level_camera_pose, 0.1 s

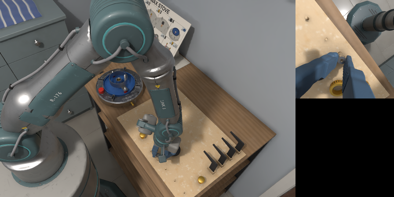R 30 846 397, -14 99 5, -93 -15 35, 16. Camera 893, 0 78 62, 100 1 0
R507712349486599505407485535016

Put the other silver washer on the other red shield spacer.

R506706351486599505407485534015
